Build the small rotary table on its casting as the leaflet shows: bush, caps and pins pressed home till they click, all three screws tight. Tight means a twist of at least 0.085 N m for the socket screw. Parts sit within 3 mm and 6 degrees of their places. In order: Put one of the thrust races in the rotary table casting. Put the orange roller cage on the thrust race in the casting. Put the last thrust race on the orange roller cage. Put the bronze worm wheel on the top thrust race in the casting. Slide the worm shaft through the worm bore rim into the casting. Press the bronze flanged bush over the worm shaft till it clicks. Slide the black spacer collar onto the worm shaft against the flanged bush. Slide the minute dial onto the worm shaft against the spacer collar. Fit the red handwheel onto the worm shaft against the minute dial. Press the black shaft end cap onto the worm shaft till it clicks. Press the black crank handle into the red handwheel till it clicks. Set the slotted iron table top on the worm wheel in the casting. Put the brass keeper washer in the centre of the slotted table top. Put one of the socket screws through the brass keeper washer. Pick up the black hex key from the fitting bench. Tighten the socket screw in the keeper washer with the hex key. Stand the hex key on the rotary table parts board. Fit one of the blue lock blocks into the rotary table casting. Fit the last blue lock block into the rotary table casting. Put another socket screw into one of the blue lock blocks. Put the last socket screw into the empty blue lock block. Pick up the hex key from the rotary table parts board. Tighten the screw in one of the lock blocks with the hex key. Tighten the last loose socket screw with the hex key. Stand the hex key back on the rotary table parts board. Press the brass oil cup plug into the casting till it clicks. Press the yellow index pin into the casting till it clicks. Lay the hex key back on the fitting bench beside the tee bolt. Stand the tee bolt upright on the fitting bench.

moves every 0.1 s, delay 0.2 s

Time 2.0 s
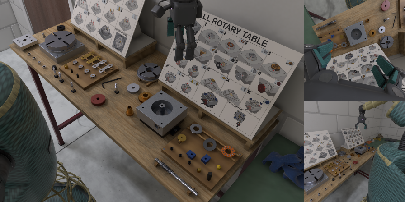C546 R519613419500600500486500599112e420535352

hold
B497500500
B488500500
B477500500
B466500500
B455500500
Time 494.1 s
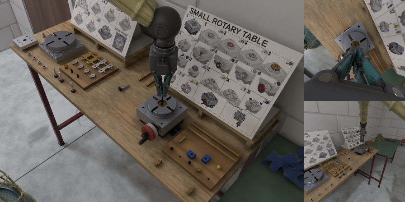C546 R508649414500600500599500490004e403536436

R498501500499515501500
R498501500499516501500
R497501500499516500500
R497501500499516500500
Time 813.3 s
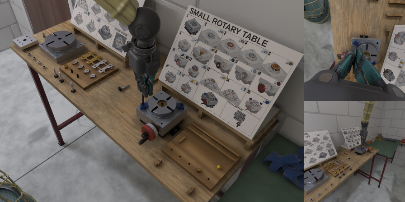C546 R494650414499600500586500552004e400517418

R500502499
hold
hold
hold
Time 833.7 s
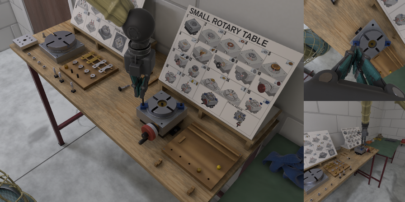C546 R490650413500600500595500468004e392527435

R498501502499518501500
R497502502499518500500e496505506
R498501501499517500500e500497497
R498501501500514500500
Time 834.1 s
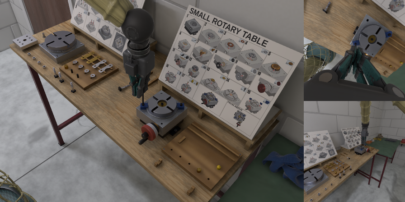C546 R490650414499600501583501444004e390530439

R499501501500509501500
R498501501500505500500
R499501500499503500500
R499501501
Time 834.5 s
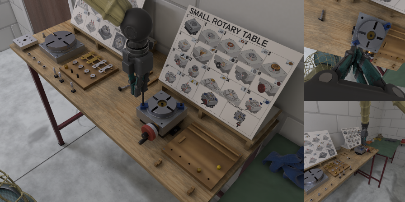C546 R489650414500600501570501429004e389530439

hold
hold
R499501500500503500500
R499502501500507500500
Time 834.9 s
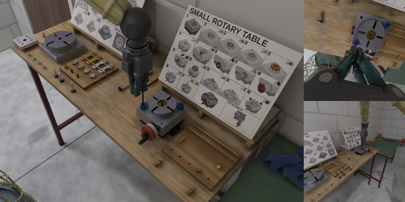C546 R489650414500600500568500427004e389530440

R499501501500512501500e502498497
R499501502500516501500e503494493
R498502502500518500500e501497497
R499502502500518500500e500498498
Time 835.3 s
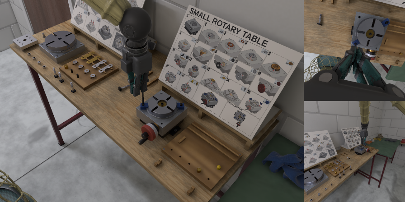C546 R489650415500600500560500420004e388530440

R499502502500518500500e502497496
R499502502500518500500
R499502502500518500500e498505505
R499502502500518500500e500501501
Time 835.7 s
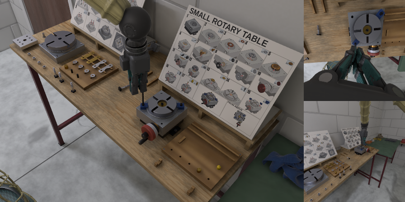C546 R488650416500600500536500407004e389529438

R499501502500518500500e502498497
R500501502500518500500e501500499
R500501503500518501500e501500499
R500502503499518500500e502498497
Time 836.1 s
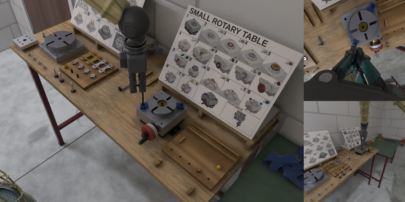C546 R488650416500600500510500400004e388529439

R500502502500518500500
R500502502500517500500
R500502502500514500500e499504504
R500502502499510500500e501499499
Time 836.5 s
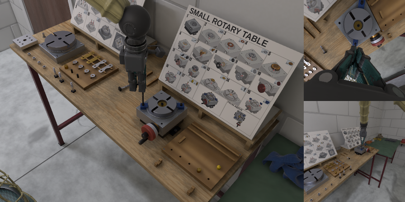C546 R488650417500600500483500401004e388528438

R500502500500505500500
R500501500
hold
hold
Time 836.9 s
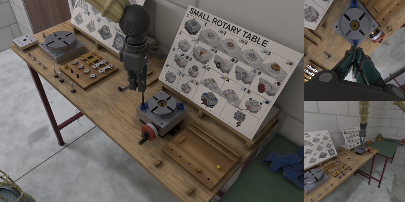C546 R488650418500600500468500405004e388529439

R500502501500504500500
R500502501500508500500
R500502501500513500500e503497496
R500502502500517500500e504496495
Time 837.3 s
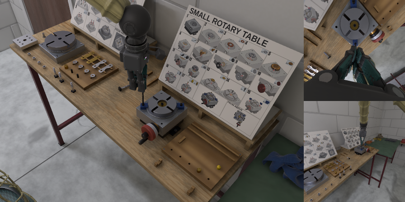C546 R488650418500600500465500406004e388529439

R501502502500518501500
R502502502500518501500e500507506
R501502501500519500500e503500498
R501502501500518500500e503498496
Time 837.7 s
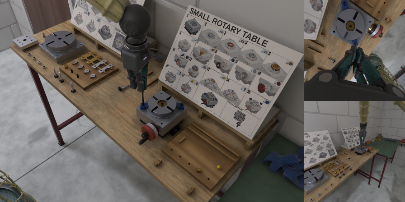C546 R488650419500600500445500417004e388529439

R501502502500518500500
R502502503499519501500
R503502502499519501500e502505504
R502501500500519500500e506495494
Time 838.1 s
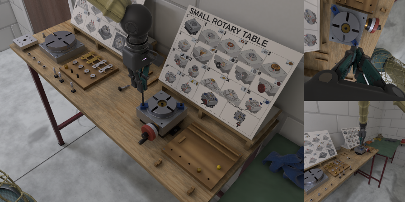C546 R489650420500600501424501435004e388530439

R502501500501518500500
R502501501500517500500e500504503
R501502502499514500500
R501502500500510500500
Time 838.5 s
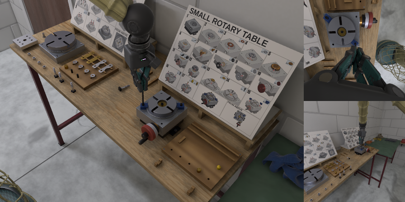C546 R490650420500600501409500459004e389530440

R501502500501506500500
R500502500
hold
hold
